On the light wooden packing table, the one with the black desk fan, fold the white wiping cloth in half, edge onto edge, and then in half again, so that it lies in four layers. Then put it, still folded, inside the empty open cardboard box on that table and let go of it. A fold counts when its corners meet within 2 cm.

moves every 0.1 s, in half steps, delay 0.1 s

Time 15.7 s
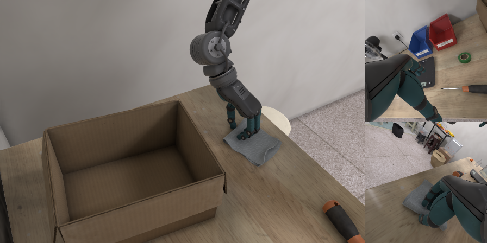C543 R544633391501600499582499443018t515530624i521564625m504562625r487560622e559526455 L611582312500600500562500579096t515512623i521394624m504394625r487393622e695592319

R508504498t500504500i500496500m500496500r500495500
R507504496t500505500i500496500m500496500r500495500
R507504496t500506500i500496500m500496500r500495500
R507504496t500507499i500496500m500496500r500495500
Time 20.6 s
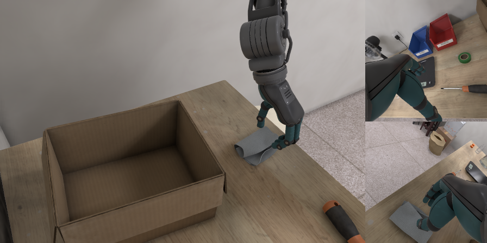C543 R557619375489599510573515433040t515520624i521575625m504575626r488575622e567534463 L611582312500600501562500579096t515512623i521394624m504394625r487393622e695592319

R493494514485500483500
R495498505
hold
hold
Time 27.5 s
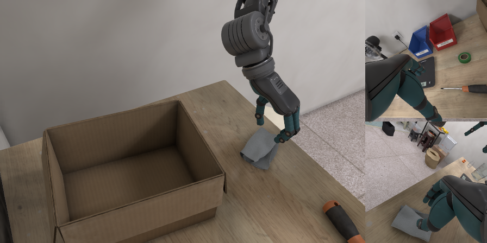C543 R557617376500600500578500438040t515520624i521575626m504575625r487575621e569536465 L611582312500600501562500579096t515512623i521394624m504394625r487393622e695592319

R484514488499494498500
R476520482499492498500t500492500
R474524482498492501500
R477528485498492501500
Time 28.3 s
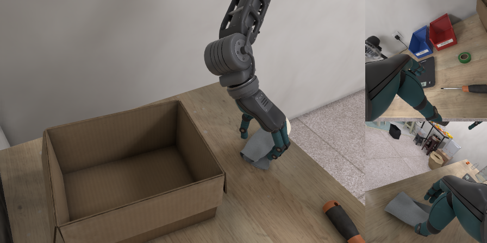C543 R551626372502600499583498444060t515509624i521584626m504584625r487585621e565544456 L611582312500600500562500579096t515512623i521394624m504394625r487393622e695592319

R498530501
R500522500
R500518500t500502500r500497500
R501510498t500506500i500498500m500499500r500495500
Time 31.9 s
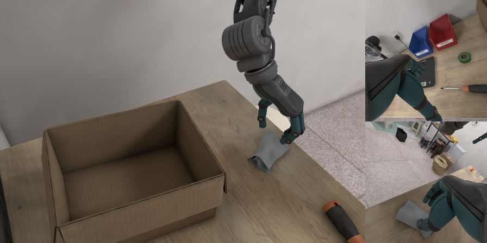C543 R559617375500600500586500449040t515519624i521575625m504574625r487575622e564531460 L611582312500600501562500579096t515512623i521394624m504394625r487393622e694592319

hold
R501504504499500498500t500502500i500499500m500499500r500496500
R501510510499502496500t501507499i500496499m500498499
R501518518496504493500t500502500i500499500m500499500
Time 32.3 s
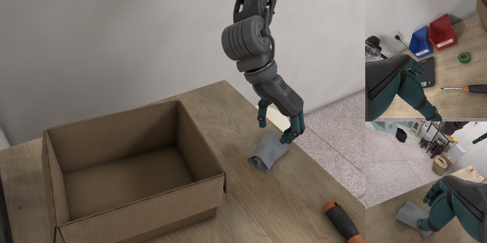C543 R559617376500600499586499449040t515520624i521574625m504574625r487574622e564531460 L611582312500600500562500579096t515512623i521394624m504394625r487393622e694592319

R501526520495504491500t500506500i500497500m500498500
R501530518494504491500t500499500i500501500m500500501
R499532513494504491500t500506499i500496499m500498499
R501534510496504493500t500501500i500499500m500499500
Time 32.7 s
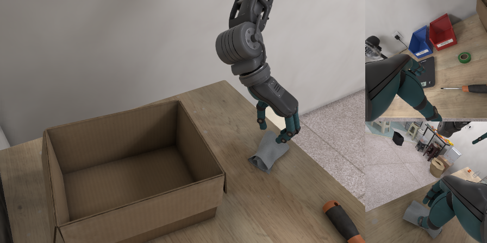C543 R559622379506600496585493447032t515525624i521571625m504572625r487571622e567535462 L611582312500600501562500579096t515512623i521394624m504394625r487393622e694592319

R500534506t500506499i500496500m500498499
R501530504t501510498i500495499m500497499
R501526502t500496501i500501501m500499501
R501524502i500503501m500500501
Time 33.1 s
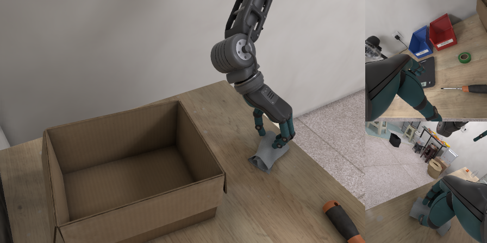C543 R559628381509599494584489446022t516531623i521567625m504570624r487571622e568540462 L611582312500600500562500579096t515512623i521394624m504394625r487393622e694592319

R500520500
R500512500498496499500t500498500i500499500m500498500r500498500
R499506502498492499500
R497502505499488498500t500503500m500499500r500494500
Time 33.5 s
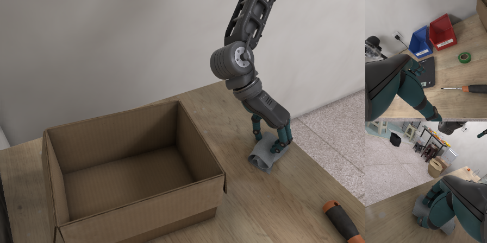C543 R559632381510599494584488447029t516525624i521569625m504569625r487570622e569544461 L611582312500600500562500579096t515512623i521394624m504394625r487393622e694592319

R497502505499486498500t500508499i500496499m500499499
R497502505499484496500t501512497i500493498m500497499
R497500505498484494500t501513497i500492498m500496499r500498500
R497500503498484494500r500498500
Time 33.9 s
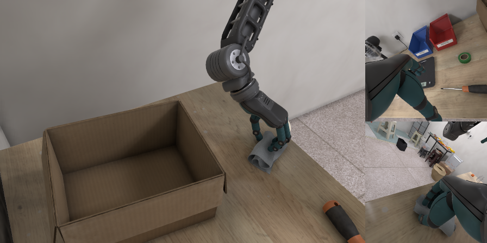C543 R559632382511599494588487455019t516532623i521565624m504567625r487564622e568545460 L611582312500600500562500579096t515512623i521394624m504394625r487393622e694592319

R495500503497486497500t500505499m500498500r500498500
R497500503497488497500t500504499i500497500m500498500r500497500
Rm500497500
Rt500504499i500496499r500498500
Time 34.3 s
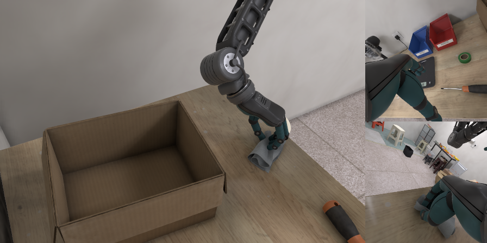C543 R558632382515599494592484464007t516540621i521561624m504564624r487562622e568548457 L611582312500600500562500579096t515512623i521394624m504394625r487393622e694592319

Rt500504499i500496499m500497499r500498500
Rt500505499i500496499r500498500
hold
Rt500504499i500496499m500498500r500499500
Rt500503499r500498500
Rt500502499i500497499
Rt499501500i500497500
Rt499500500i500498500m500499500
R502500499499500498500t499498501i499500500m500501500r500501500
R504498499498500492500t499493501i500504500m500503500r500506500
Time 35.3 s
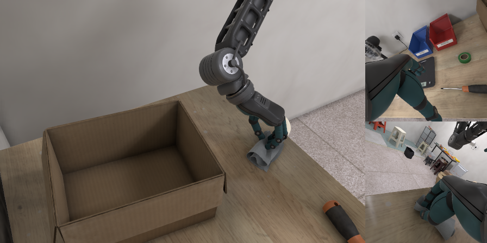C543 R558632382515599494592483465005t516539622i521559625m504561624r487557622e568548457 L611582312500600500562500579096t515512623i521394624m504394625r487393622e694592319

R503496497493502483500t499488502i500508501m500506501r500510500
R499494498492504477500r500508500
R498486501494508487500t500487501i500511501m500510501r500511500
R500478500502510501500r500509500
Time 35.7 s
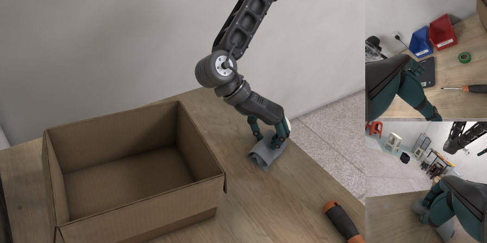C543 R559631382525596490590473465022t515529624i521566625m504566625r487566622e569552456 L611582312500600500562500579096t515512623i521394624m504394625r487393622e694592319

R500466500507514511500i500506500m500506500
R501462496508516514500t500497500
R502460491509518516500e489430522
R504462484511518518500e489438513
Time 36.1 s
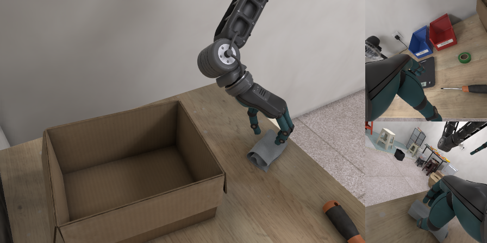C543 R559626382520598491587478456039t515520625i521574626m504574626r487575622e567543460 L611582312500600501562500579096t515512623i521394624m504394625r487393622e694592319

R506466476510518516500
R506472467509516516500
R505478464509516516500
R505486465508516514500
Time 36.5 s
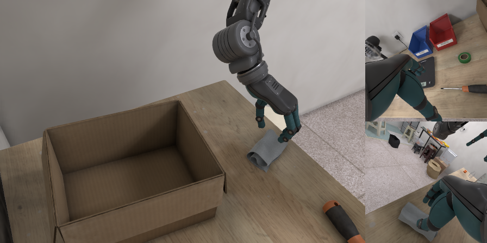C543 R559619377508600496583492444040t515519625i521574626m504574626r487575622e566533462 L611582312500600501562500579096t515512623i521394624m504394625r487393622e695592319

R504492476505510509500
R501496489501504504500
hold
hold
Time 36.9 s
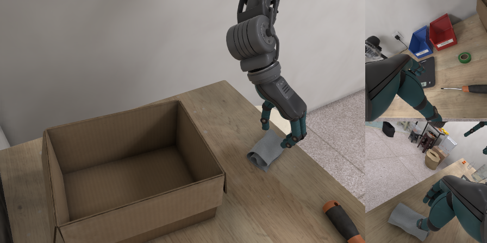C543 R560617373500600500579500438040t515519625i521574626m504574626r487575622e564530461 L611582312500600500562500579096t515512623i521394624m504394625r487393622e695592319

hold
R487508497502500501500
R474514497503500505500e456440458
R460520496504500507500e438402425
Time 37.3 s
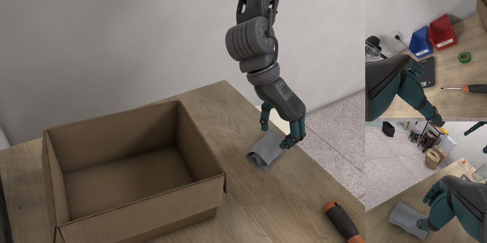C543 R559618372500600501579501438040t515519625i521574626m504574626r487575622e563529460 L611582312500600500562500579096t515512623i521394624m504394625r487393622e694592319

R460526496506498507500e439412413
R465536495506498507500e455442417
R479542491e466478428
R490542492501500504500e477490444
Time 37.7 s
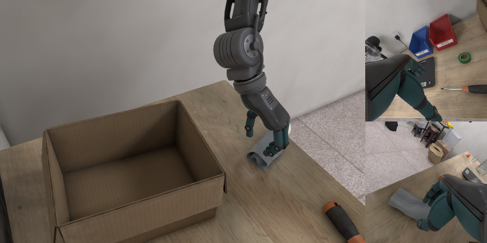C543 R551624371495600504579506439040t515519625i521574626m504574626r487575622e552513444 L611582312500600500562500579096t515512623i521394624m504394625r487393622e695592319

R498536492e481496451
R503530495e488498462 Le500502500
R505520497e490502472
R503512497e496502486
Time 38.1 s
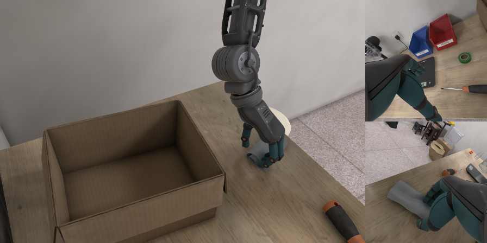C543 R551631370494600504579507439040t515519625i521574626m504574626r487575622e548511434 L611582312500600500562500579096t515512623i521394624m504394625r487393622e695591319

R502500499e498498494
R500490500499500498500e501494502
R501476502497500497500e505484511 Le500500500
R503462503497502497500e512480528
